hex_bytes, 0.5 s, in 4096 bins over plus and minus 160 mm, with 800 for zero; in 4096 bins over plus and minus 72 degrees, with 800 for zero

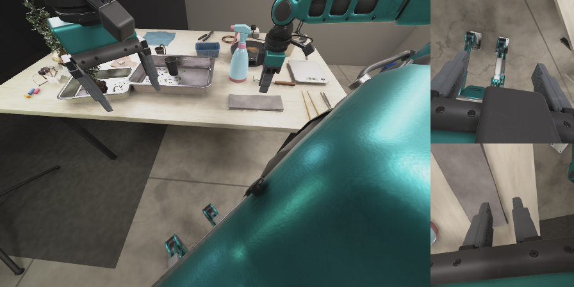R 174 310 463, 0 100 0, -15 0 -99, 30. L -174 187 256, 0 100 0, 77 0 64, 94. Camera 442, 0 83 56, 100 0 0

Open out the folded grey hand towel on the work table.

8036BEB518007FD79AAD9800800800800800800000
